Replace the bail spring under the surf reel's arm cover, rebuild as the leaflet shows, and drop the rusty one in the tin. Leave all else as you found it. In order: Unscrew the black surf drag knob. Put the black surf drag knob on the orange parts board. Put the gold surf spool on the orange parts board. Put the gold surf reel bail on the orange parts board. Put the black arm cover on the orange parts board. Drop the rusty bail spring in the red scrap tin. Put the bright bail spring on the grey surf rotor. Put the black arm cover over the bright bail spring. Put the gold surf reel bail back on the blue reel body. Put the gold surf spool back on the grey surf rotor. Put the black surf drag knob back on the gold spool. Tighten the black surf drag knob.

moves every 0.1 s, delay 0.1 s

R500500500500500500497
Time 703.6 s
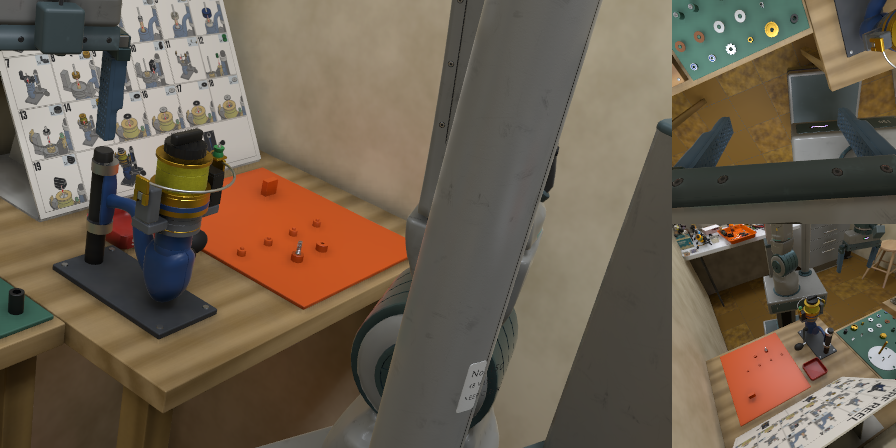C525 R451580433499600500581501559110e534503409

R502500504500502500500
R505500509500504500492
R511499519500509500500
R517499529500513500492
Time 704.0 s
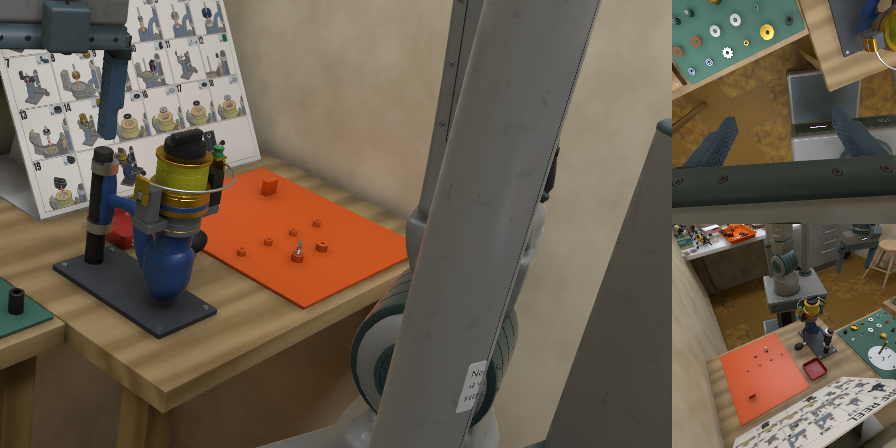C525 R453580436499600500583501555099e535503409

R520500535500516500500
R521500537500518500492
R521500538500518500500
R522500539500518499492
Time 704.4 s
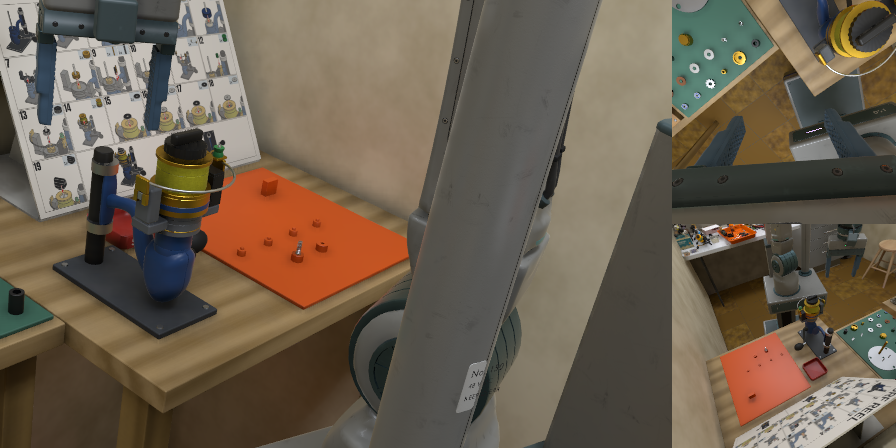C525 R462580450499600500594501533083e538503409

R522500539500518499500
R521499538500518500492
R520501536501517500500
R519505532501517499496
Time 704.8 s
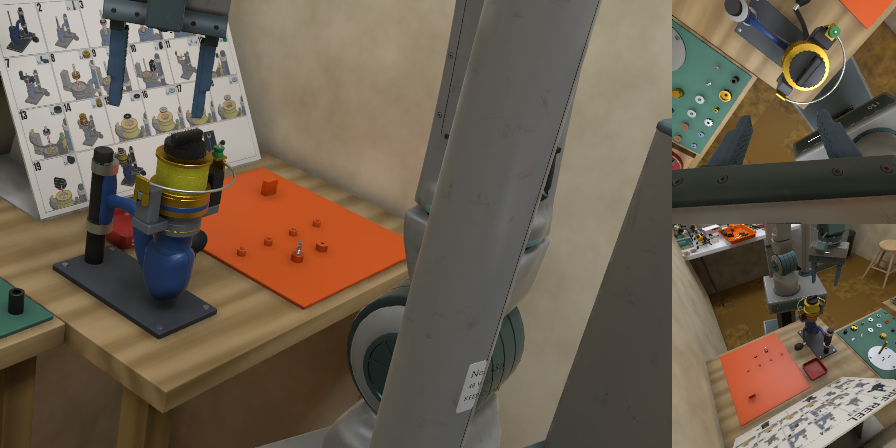C525 R472580467499600499600501507067e537503411

R514509524500516499500
R508513514500513500500
R503512505501508500500
R501507501501504500500
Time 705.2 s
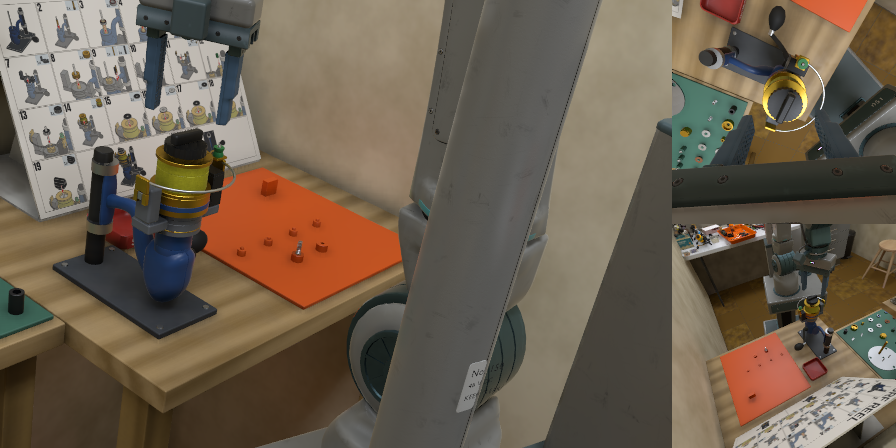C525 R477584475500600500599500486063e535503413

hold
R500500500500500500503
hold
R500500500500500500496
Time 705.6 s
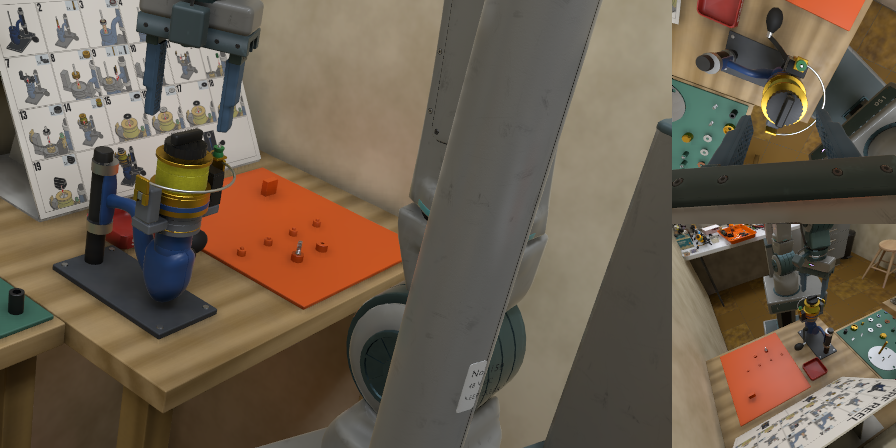C525 R477585475500600500599500483066e535503413

hold
hold
R500507500
R501515501
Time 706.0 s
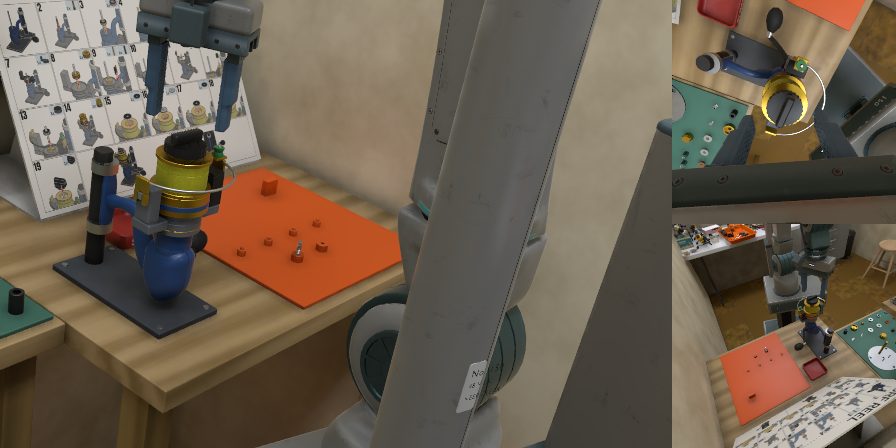C525 R477585475500600500599500483062e535503413

R501519501
R500518500
R500512500
R500506500
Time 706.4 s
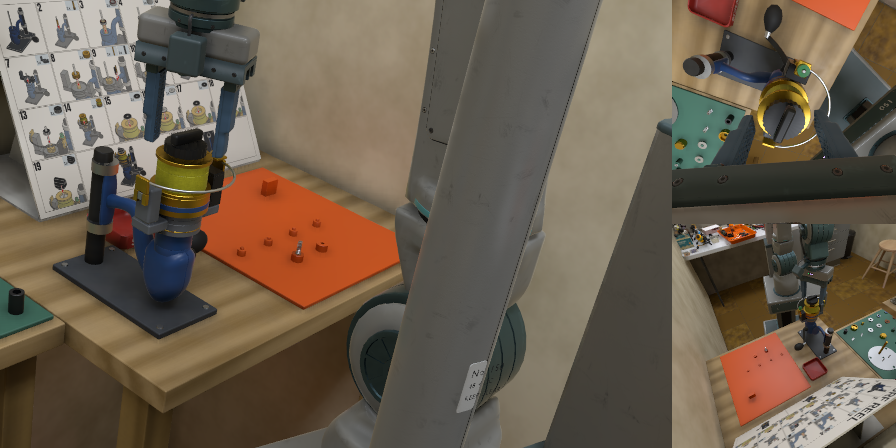C525 R477593475500600500599500483062e533503415

hold
hold
R500500500500500501460
R500500500500500501460
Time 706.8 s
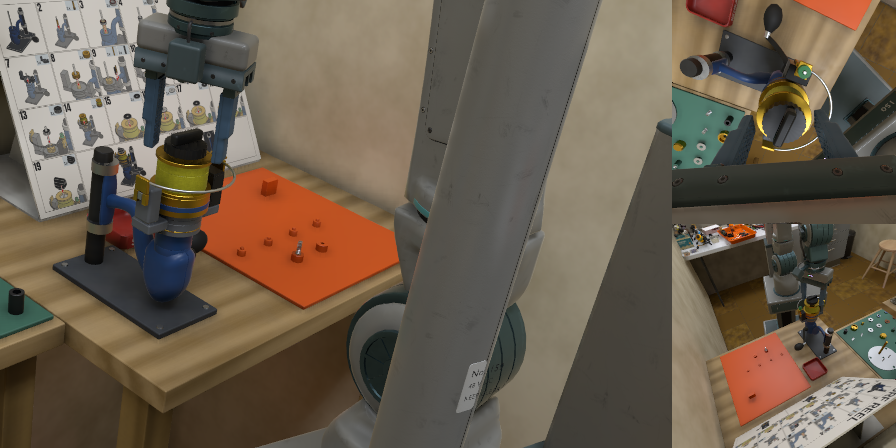C525 R477594475500600500599500483061e533503415

R500500500500500500460
R500500500500500500490
R500500500500497500490
R500500500500480500490
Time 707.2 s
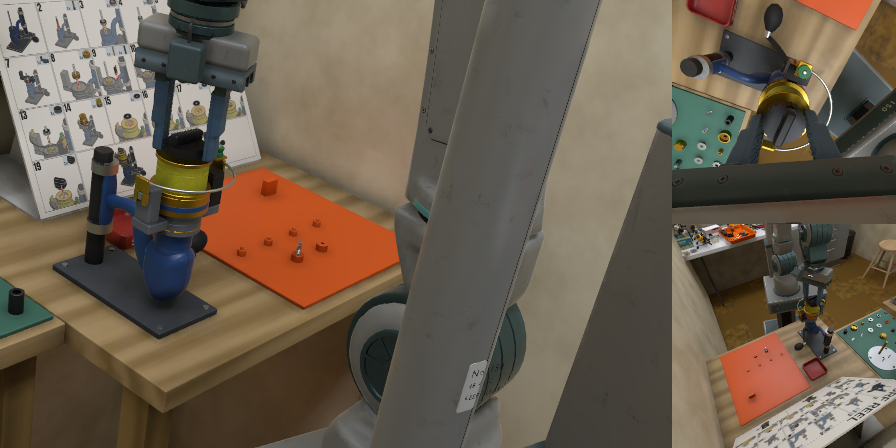C525 R477594475499600500599501484043e533503415

R500500500500462500500
R500500500500450500500
R500500500500446500500
R499500500500444500500
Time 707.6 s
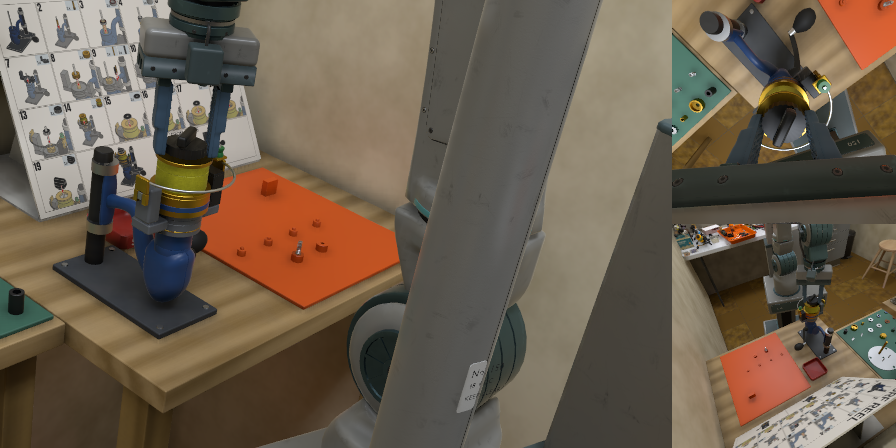C525 R477594475499600500591500541043e533503415

R499500500500444500500
R499500500500444500500
R499500500500443500500
R499500500500443500500
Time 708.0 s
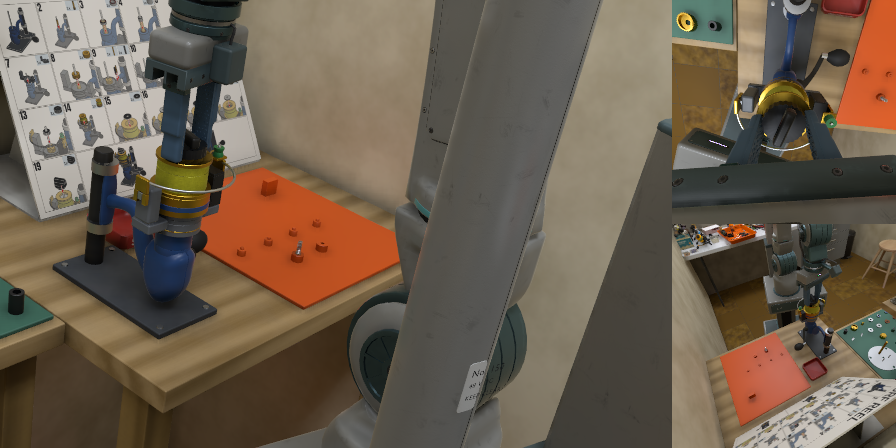C525 R478594476499600500532500595043e533503415

R499500500500444500500
R499500499500444500500
R499500499500444500500
R499500499500444500500
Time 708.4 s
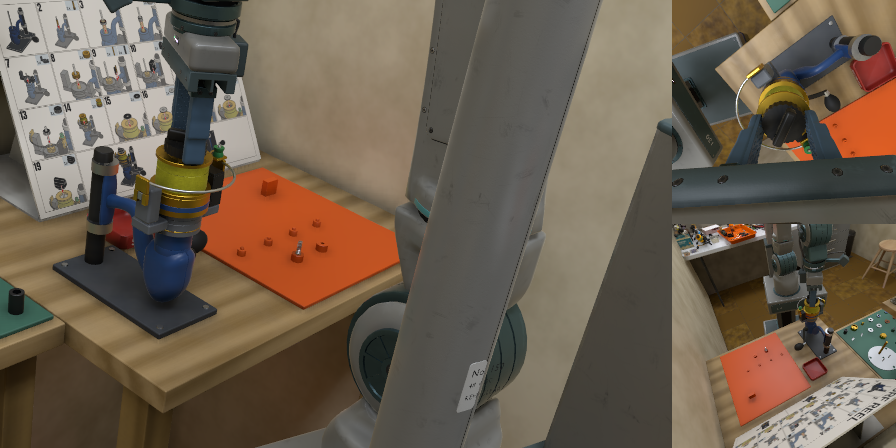C525 R478594476499600500451499587043e533503415

R499500499500444500500
R499500499500443500500
R499500498500444500500
R499500498500447500500
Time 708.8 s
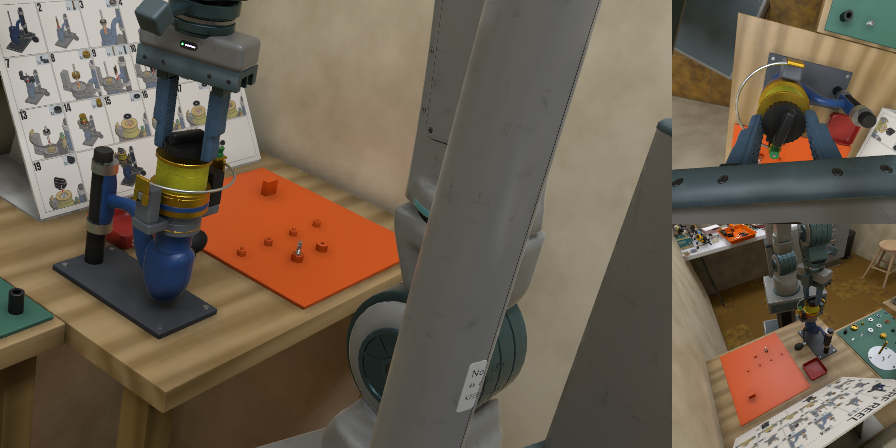C525 R477594476499600500402499522043e533503415

R500500498500453500500
R500500498499471500500
hold
R500500498500498500500
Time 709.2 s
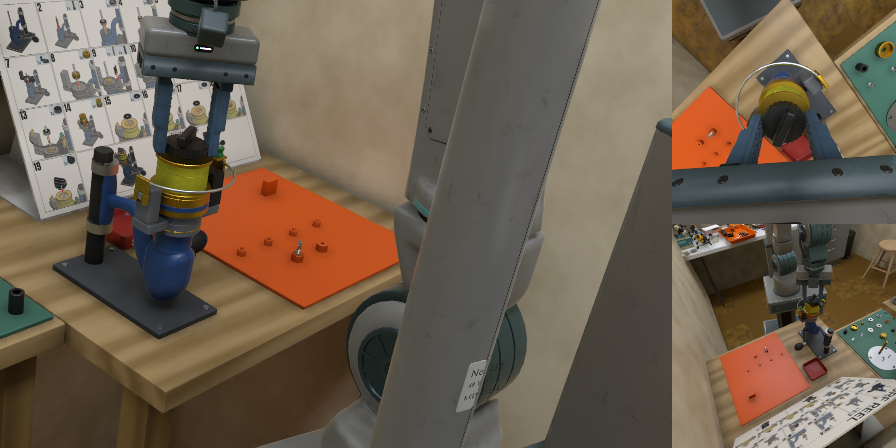C525 R477594476499600500405499468043e533503415

hold
hold
R500500498499501500515
R500500498499501500511
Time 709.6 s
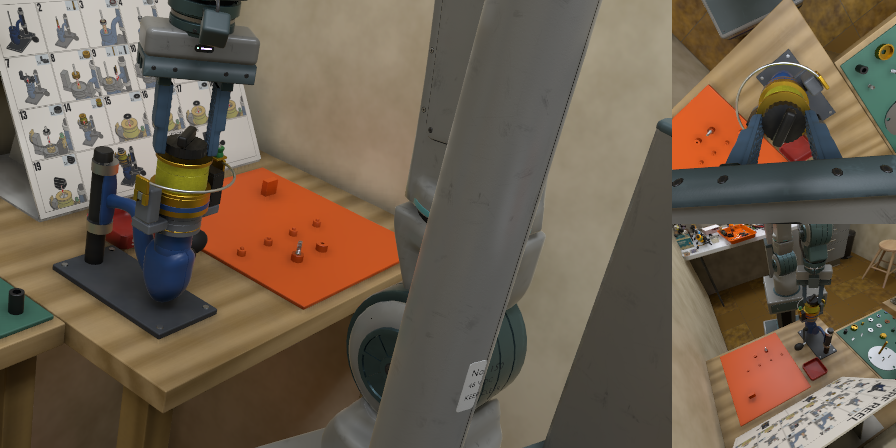C525 R477594476499600501406499467043e533503415

hold
hold
R500500500500504500500
R500500500500523500500
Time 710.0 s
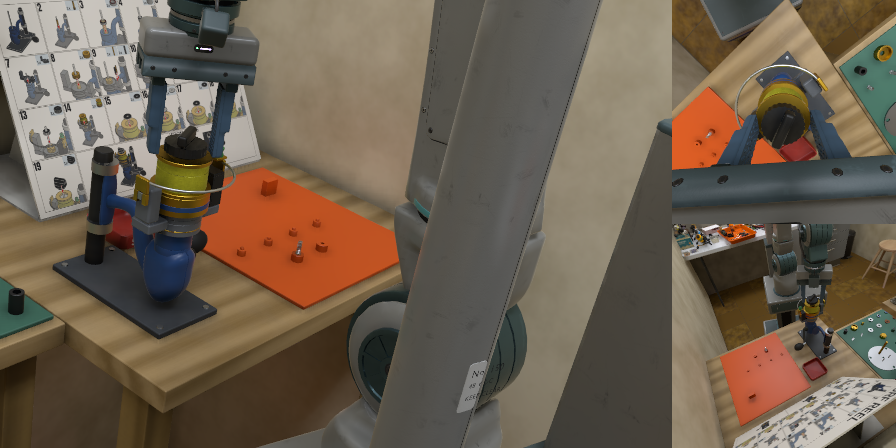C525 R477594475499600500405499468054e533503415

R500500500500544500500
R500500501500554499500
R500500500500556499500
R500500500500556500500
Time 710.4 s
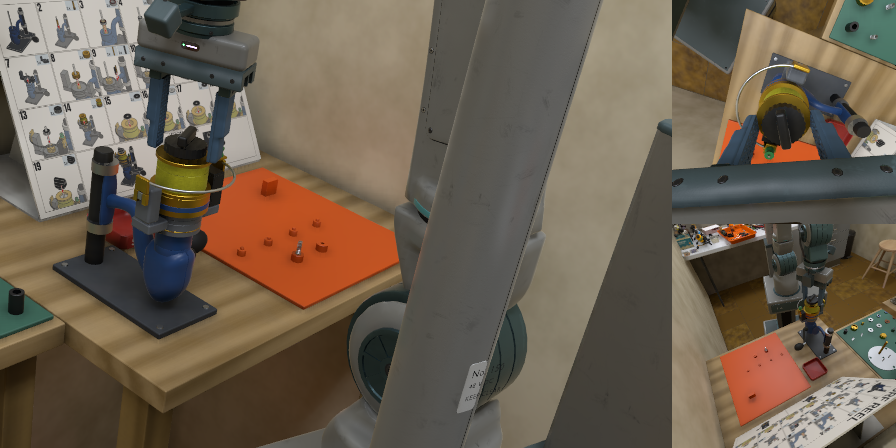C525 R477594476500600500405500530054e533503415

R501500500500556500500
R500500500500556500500
R500500500500556500500
R500500500500556500500
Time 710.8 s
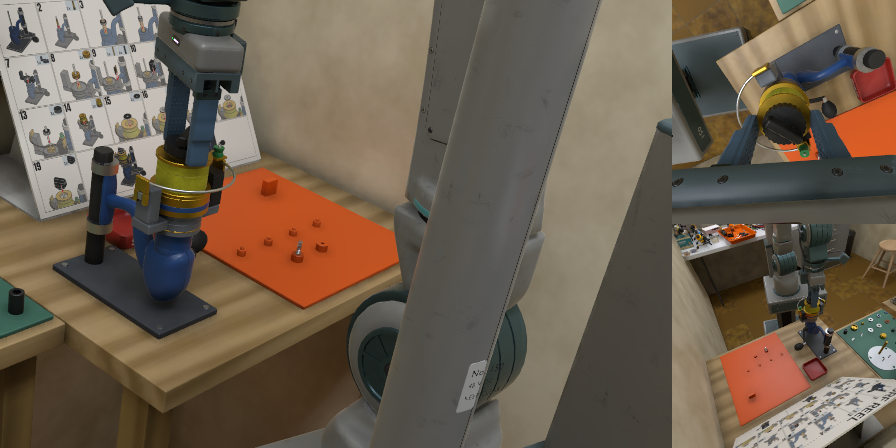C525 R477594475499600500459500591054e533503415

R500500500500557500500
R500500500500556500500
R500500500500556500500
R500500500500556500500
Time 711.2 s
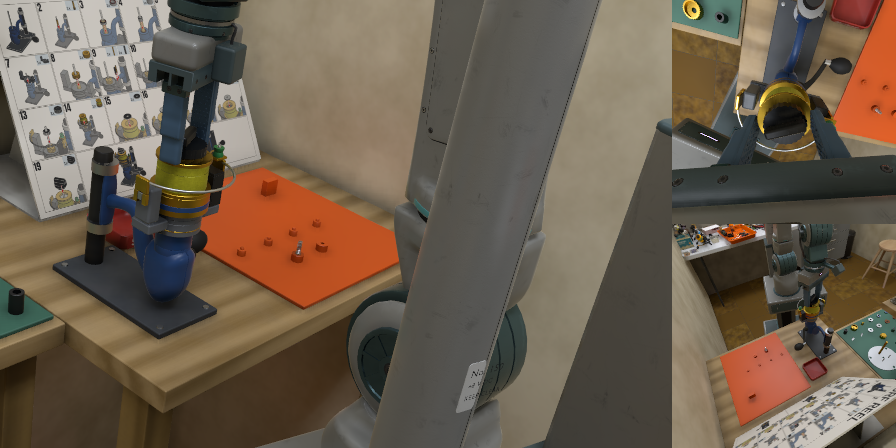C525 R477594475499600500540500592054e533503415

R500500500500556500500
R500500500500556500500
R500500500500556500500
R500500500499556500500
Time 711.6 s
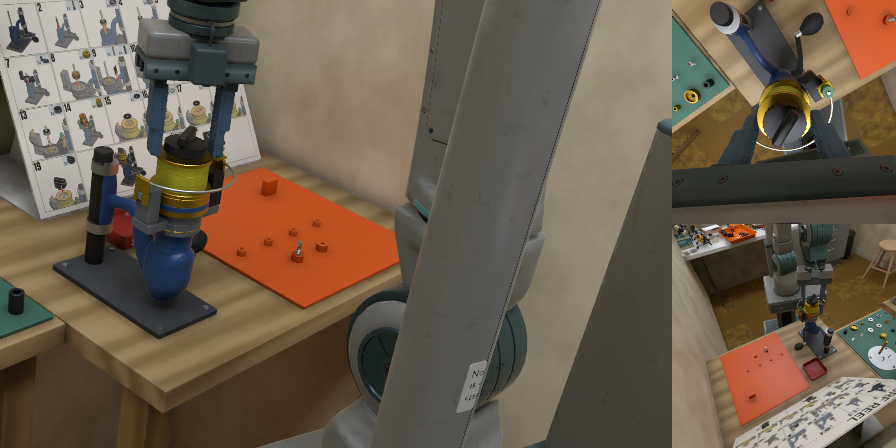C525 R477594475499600501595500532054e533503415

R500500500499556500500
R500500501500556500500
R500500500500556500500
R500500500500556500500
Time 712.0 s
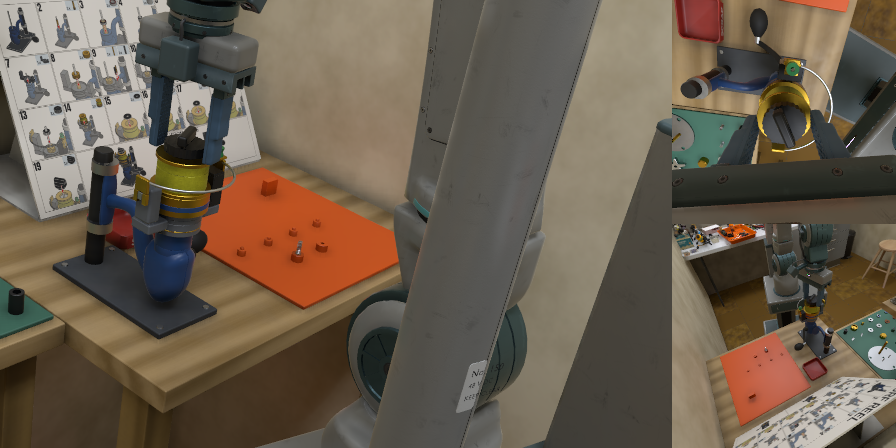C525 R477594476499600500588501452054e533503415

R500500500500556500500
R500500500500556500500
R501500500500557500500
R501500500500557500500
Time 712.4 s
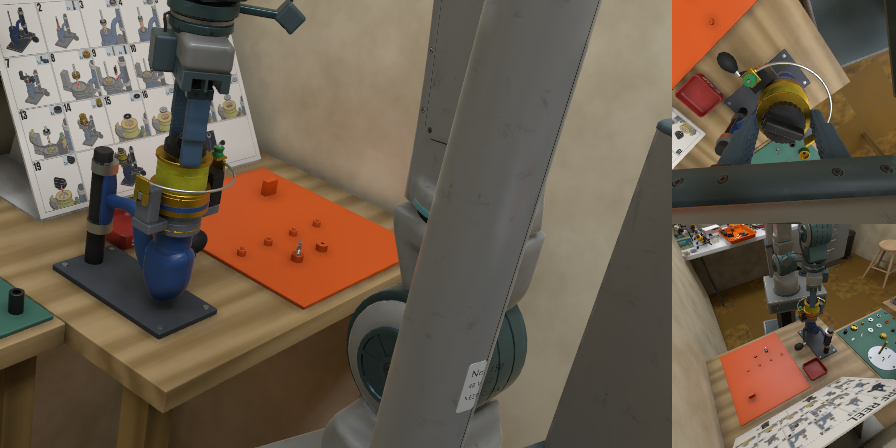C525 R477594476499600500523500403054e533503415

R500499500500552500500
R500499500500533500500
R500500500
hold
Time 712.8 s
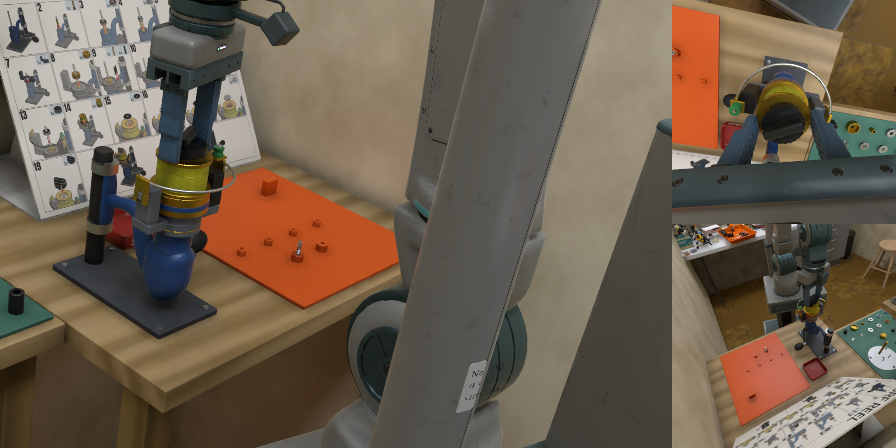C525 R477594476499600500463500407054e533503415

hold
R500500500500500500460
R500500500500500500460
R500500500500500500460
R500500499500500500490
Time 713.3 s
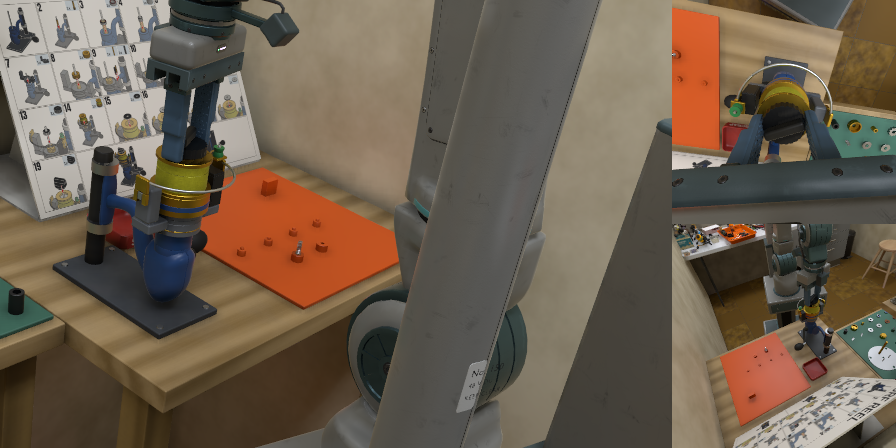C525 R477594476499600500463500407042e533503415

R500500499500496500490
R500500499500477500490
R500500499500456500500
R500500499500445500500
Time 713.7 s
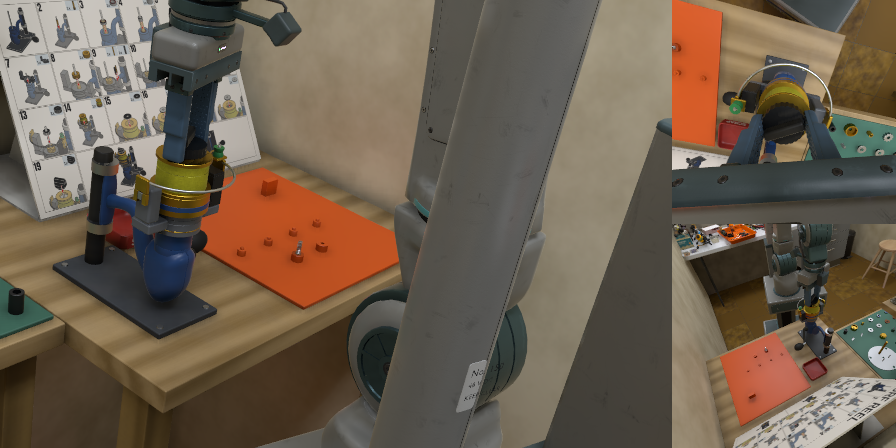C525 R477594476499600500476500403042e533503415

R500500499500443500500
R500500499500443500500
R500500499500443500500
R500500499500443500500
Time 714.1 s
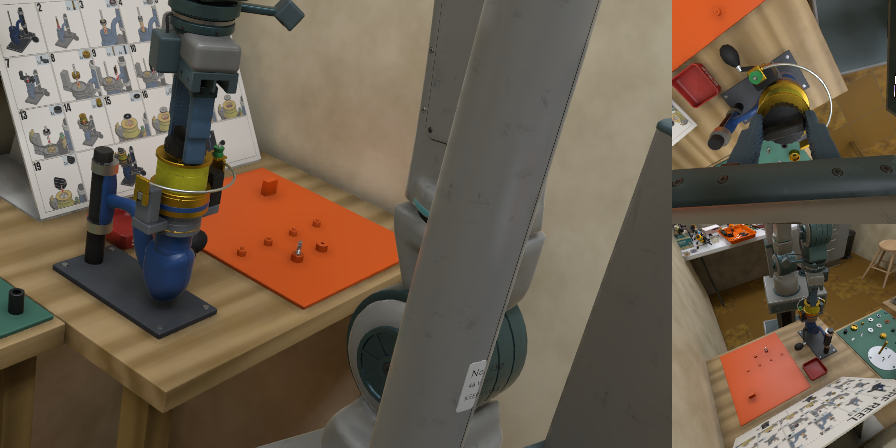C525 R477594476499600500554500416042e533503415

R500500499500443500500
R500500499500443500500
R500500499500443500500
R500500499500443500500
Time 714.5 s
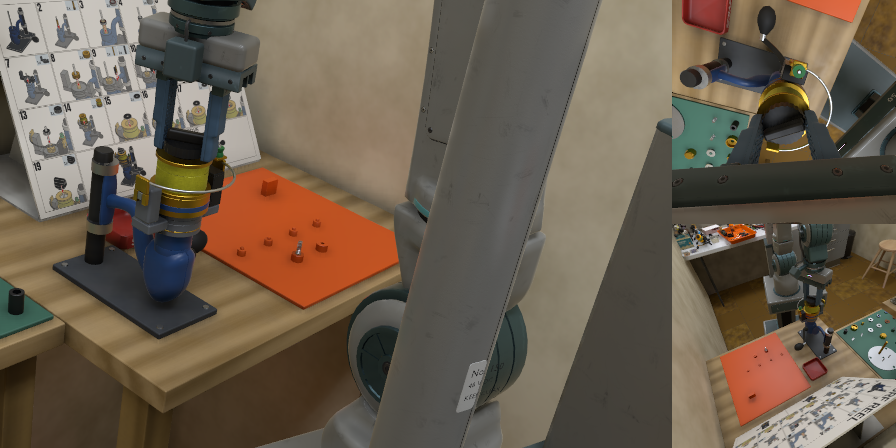C525 R477594476499600500599501483042e533503415

R500500499500443500500
R500500499500443500500
R500500499500443500500
R500500499500443500500
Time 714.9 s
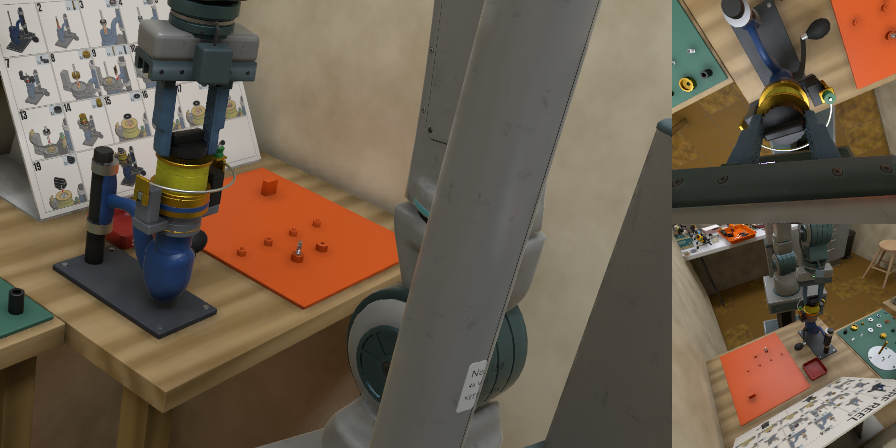C525 R477594476500600500579500562042e533503415

R500500499500443500500
R500500499500443500500
R500500499500443500500
R500500499500443500500
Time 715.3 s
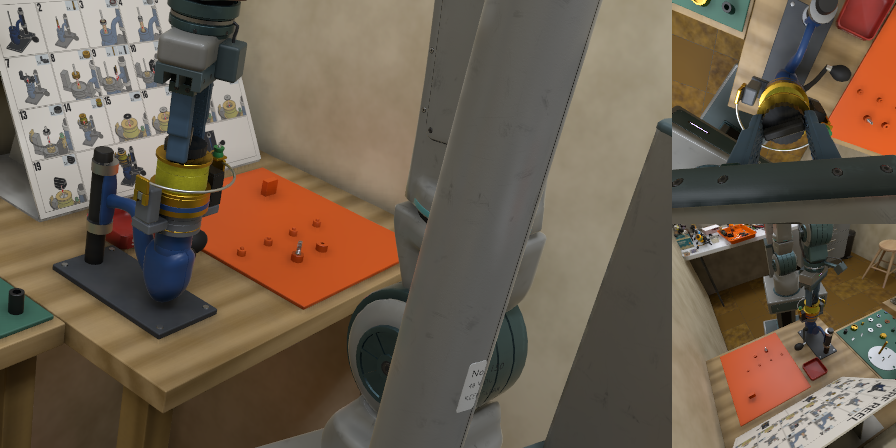C525 R477594476499600500507500600042e533503415

R500500499500443500500
R500500499500443500500
R500500499500443500500
R500500499500443500500
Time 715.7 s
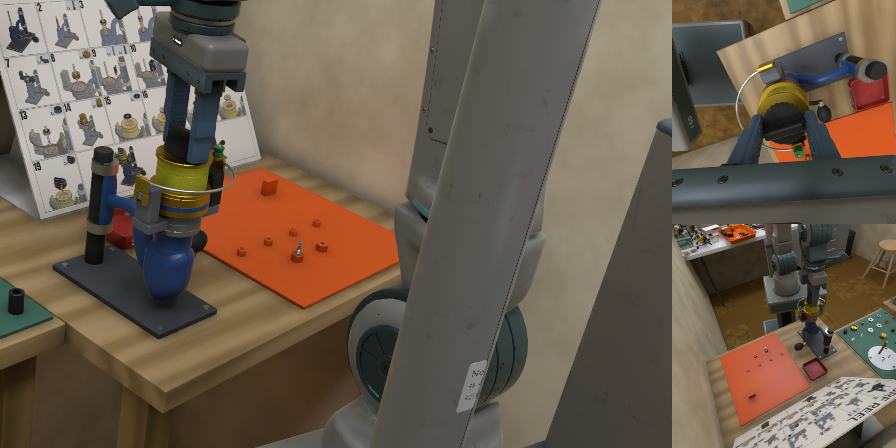C525 R477594476499600500431499572042e533503415

R500500499500443500500
R500500499500443500500
R500500499500447500500
R500501499500466500500
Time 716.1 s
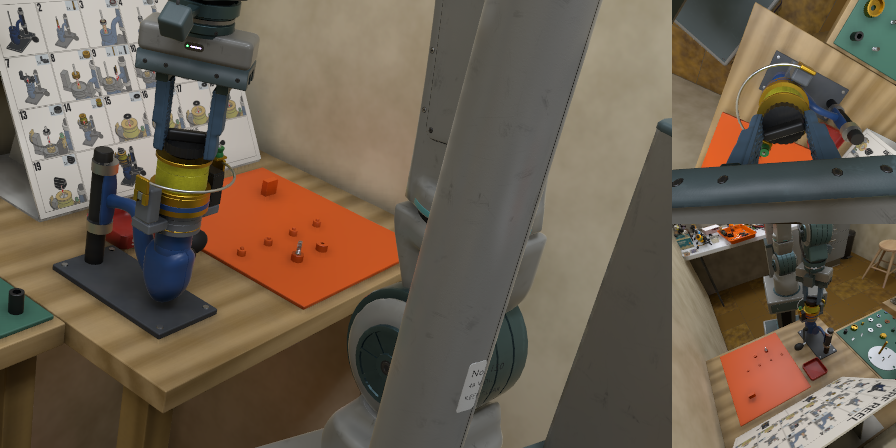C525 R477594476499600500400499497042e533503415

hold
hold
hold
R500501499500499500514
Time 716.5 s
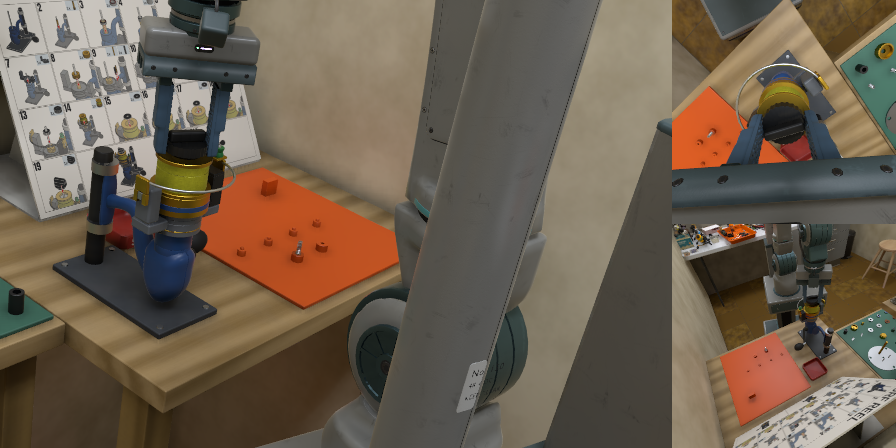C525 R477594476499600500405499468042e533503415

R500501499500499500512
hold
hold
R500499501500513500500
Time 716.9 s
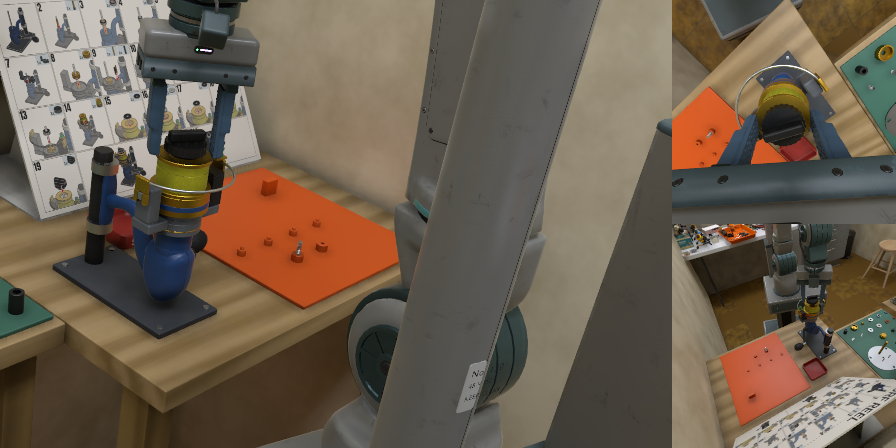C525 R477594475499600500405499467054e533503415

R500499501500535500500
R500500500500550500500
R500500500500555500500
R500500500500556500500
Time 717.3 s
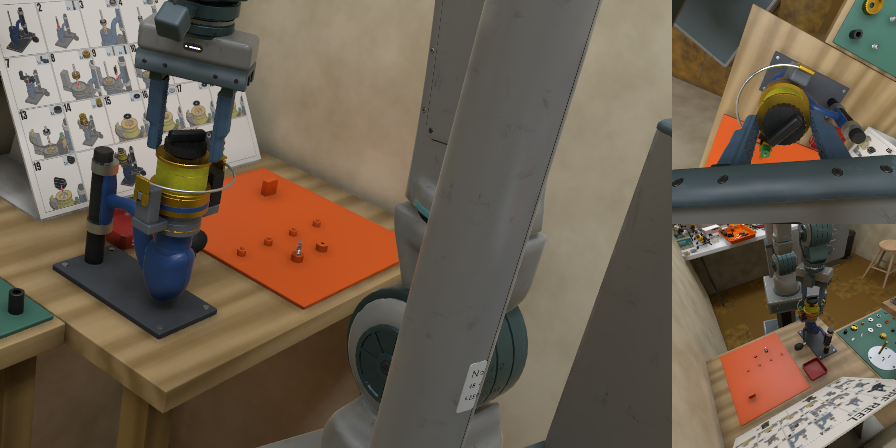C525 R477594475499600500402499521054e533503415

R500500500500556500500
R500500500500556500500
R500500500500556500500
R500500500500556500500
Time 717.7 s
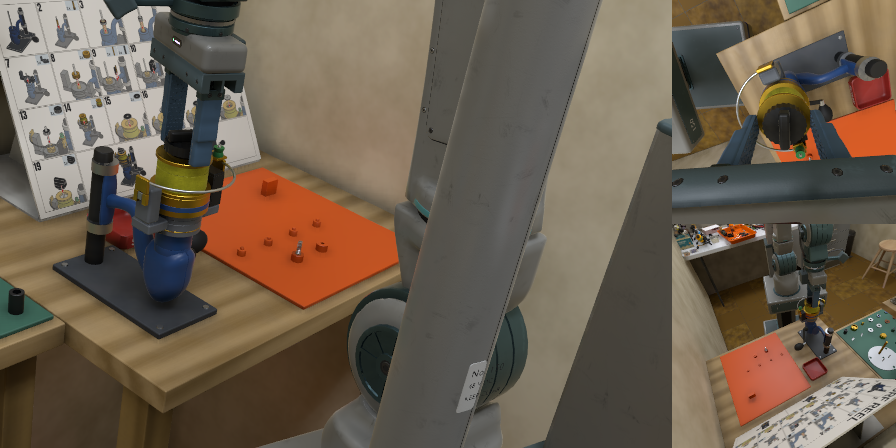C525 R477594476499600501449499586054e533503415

R500500500499556500500
R500500500499556500500
R500500500500557500500
R500500500500556500500
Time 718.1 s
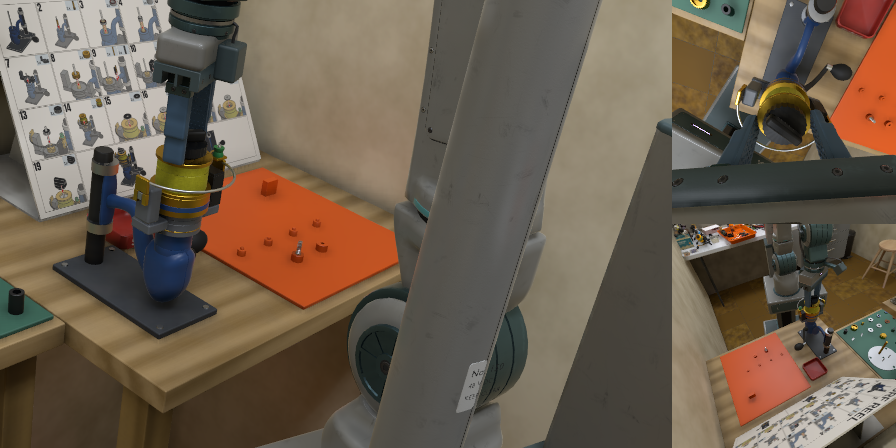C525 R477594476499600500530500595054e533503415

R500500500500556500500
R500500500500556500500
R500500500500556500500
R500500500500556500500
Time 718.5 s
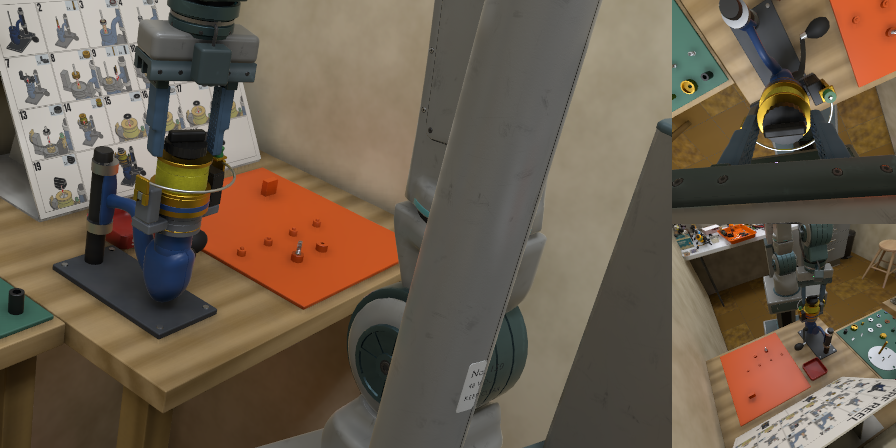C525 R477594476499600500591501542054e533503415

R500500500500556500500
R500500500500556500500
R500500500500556500500
R500500500500556500500
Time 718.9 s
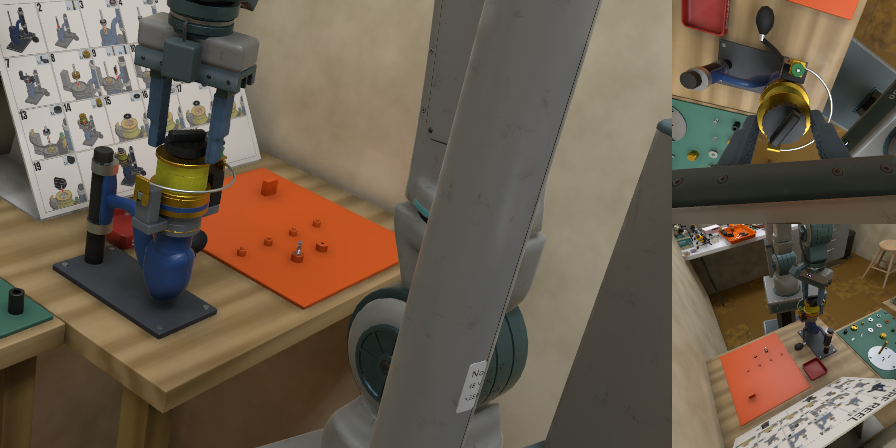C525 R477594476499600500592501461054e533503415

R500500500500556500500
R500500500500556500500
R500500500500556500500
R500500500500556500500
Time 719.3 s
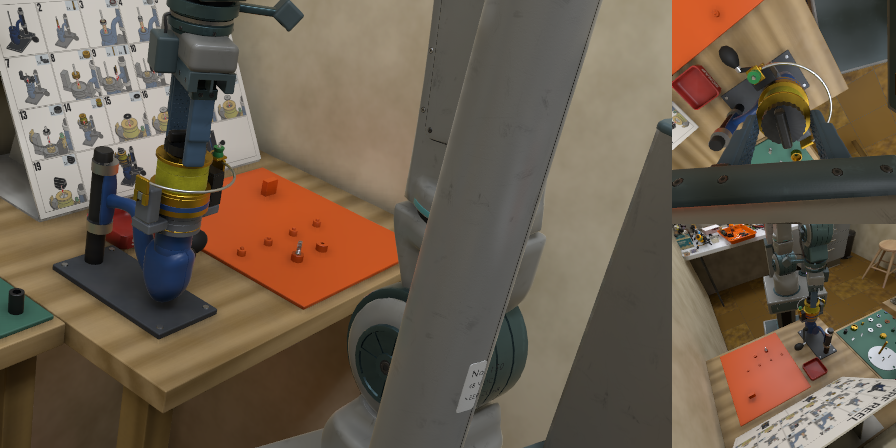C525 R477594476500600500533500406054e533503415

R500500500500557500500
R500500500500544500500
R501500500500521500500
hold
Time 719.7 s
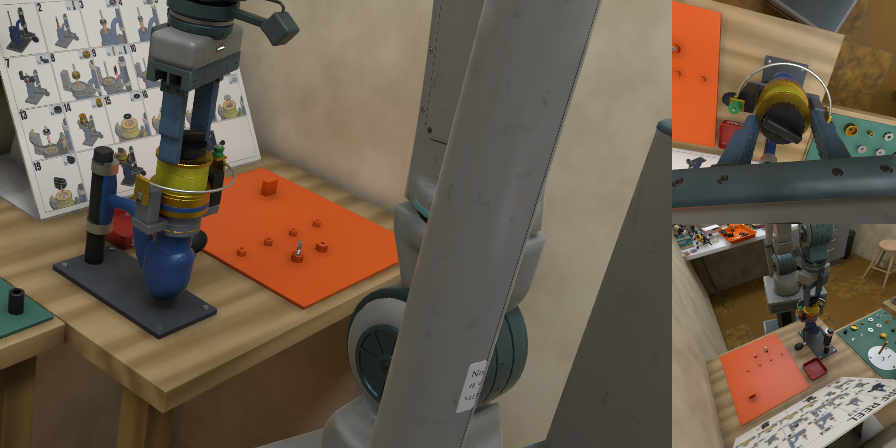C525 R477594476499600500464500407054e533503415

hold
R500499500500500500500
hold
R500500500
R500500500500500500460
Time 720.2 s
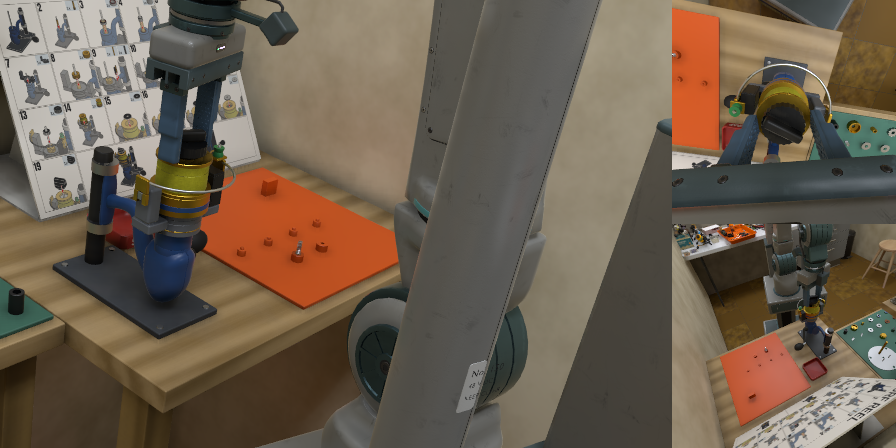C525 R477594476499600500463500407054e533503415

R500500500500500500460
R500500500500500500460
R499500499500500500490
R499500499500487500490
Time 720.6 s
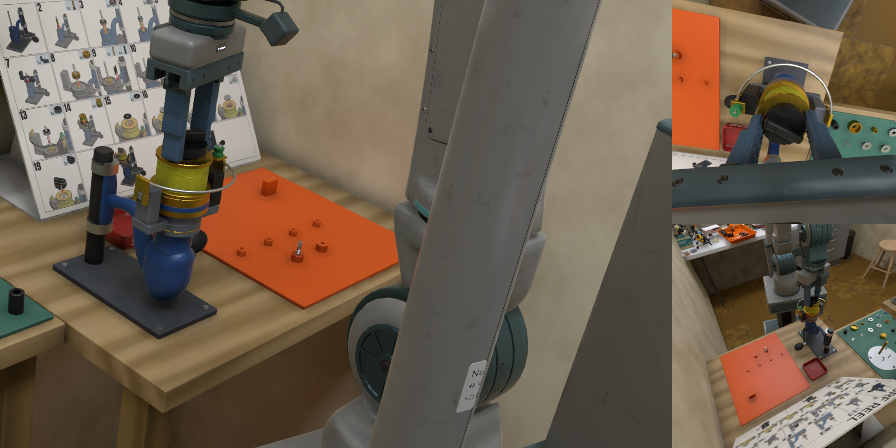C525 R477594476500600500463500407043e533503415

R499500499500465500490
R499500499500450500500
R499500499500444500500
R499500499500443500500
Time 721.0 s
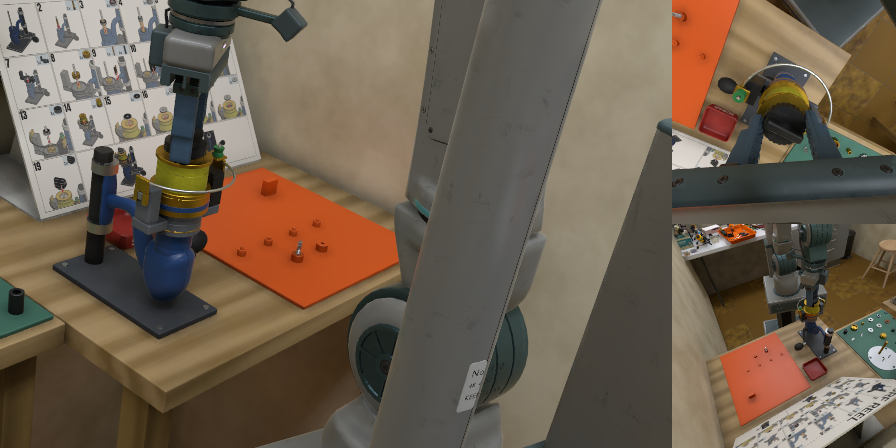C525 R477594476500600500505500400043e533503415

R499500499500443500500
R500500499500443500500
R500500499500443500500
R500500499500443500500
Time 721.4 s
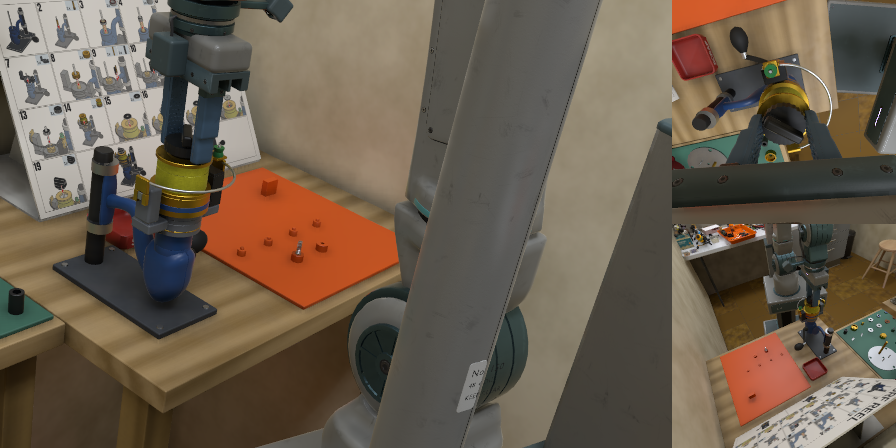C525 R477594476500600500577501436043e533503415

R500500499499443500500
R500500499499443500500
R500500499500443500500
R500500499500443500500
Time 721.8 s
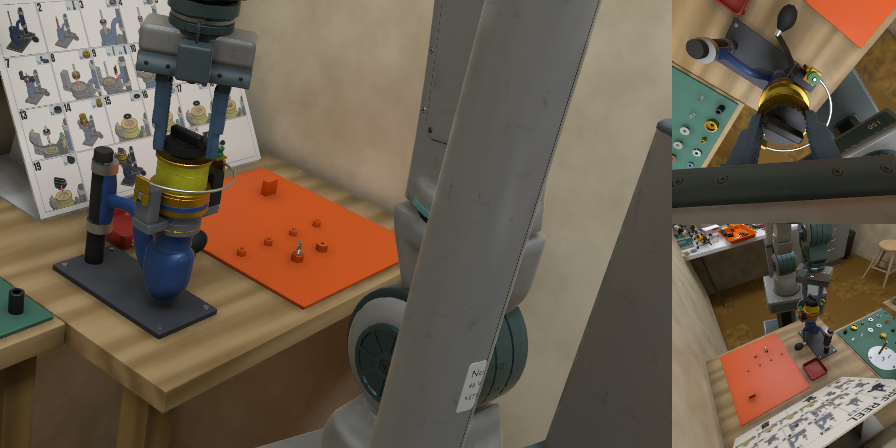C525 R477594476500600500599500515043e533503415

R500500499500443500500
R500500499500443500500
R500500499499444500500
R500500499500444500500
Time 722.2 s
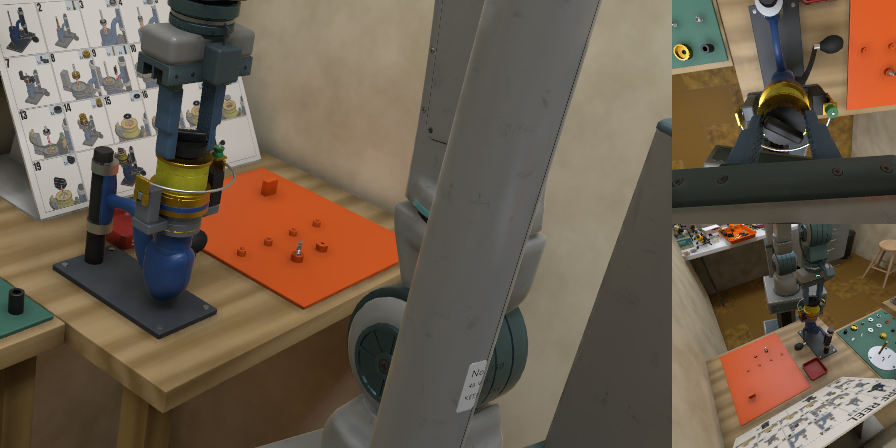C525 R477594476499600501555500583043e533503415

R500500499500443500500
R500501499500443500500
R500501499500444500500
R500501499500444500500
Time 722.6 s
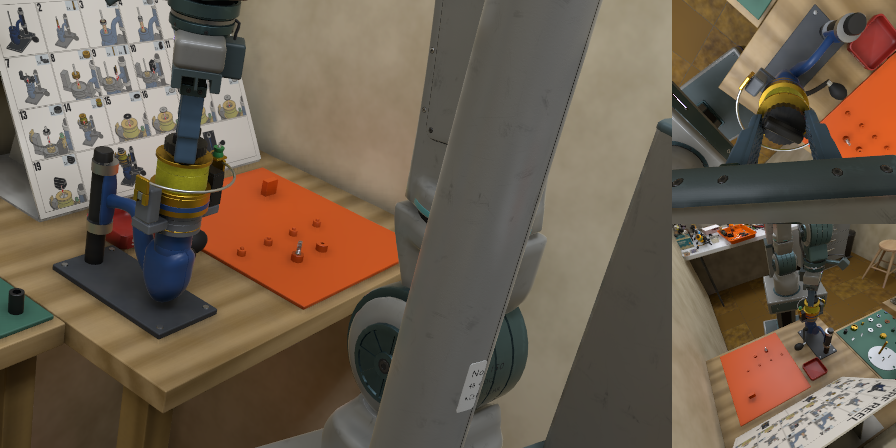C525 R477594476499600500475499597043e533503415

R500501499500444500500
R500501499500444500500
R500501500500444500500
R500501500500444500500
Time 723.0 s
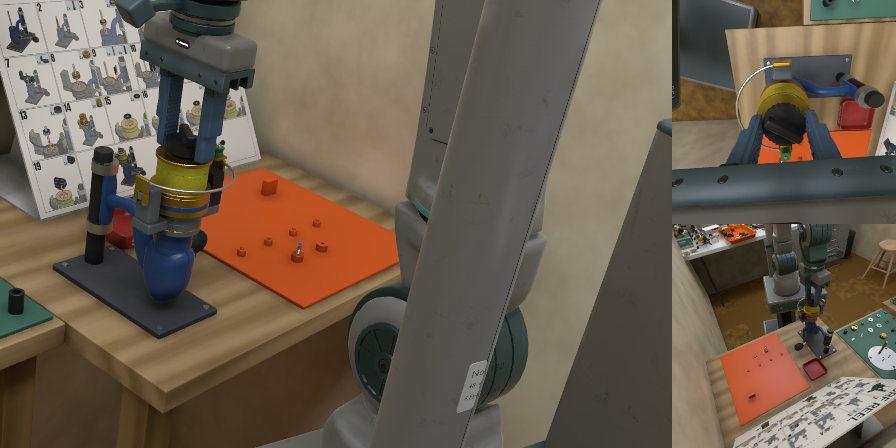C525 R477594476499600500412499547043e533503415

R500501500500444500500
R500501500500456500500
R500501500500478500500
hold
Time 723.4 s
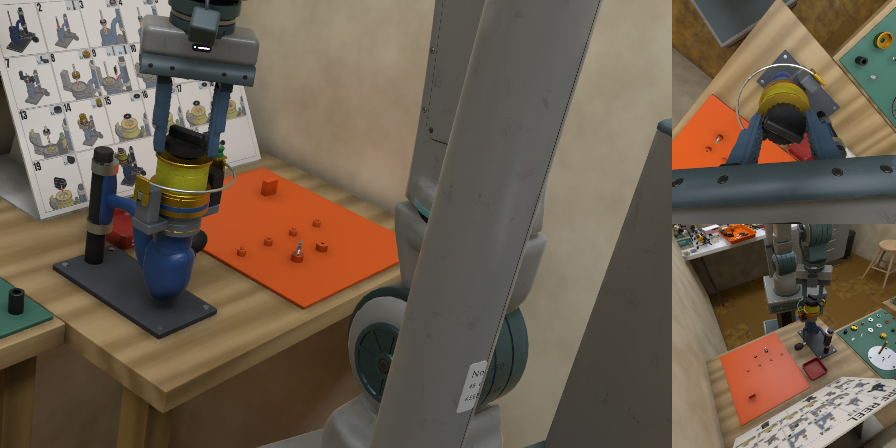C525 R477594476499600500404499473043e533503415

hold
R500501500500500500514
R500501500500500500511
hold
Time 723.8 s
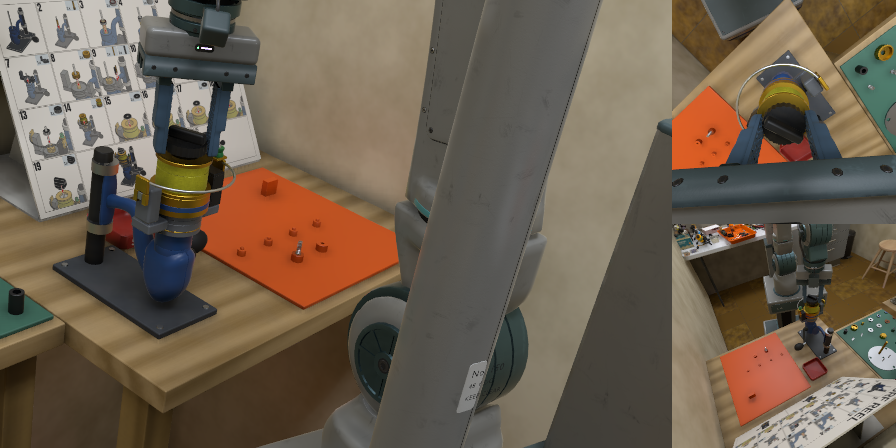C525 R477594476499600500406499467048e533503415

hold
R500500500500503500500
R500500500500515500500
R500500500500529500500
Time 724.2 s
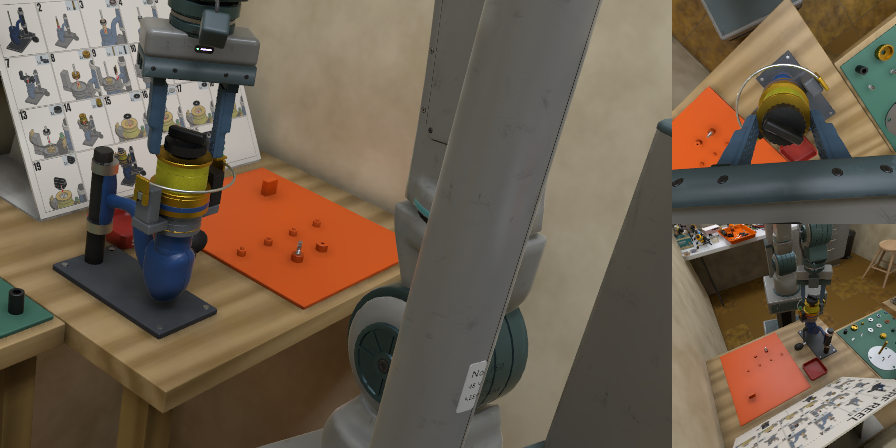C525 R477594476499600500405499469054e533503415

R500500500500542500500
R500500500500551500500
R500499500500555500500
R500499500500556500500
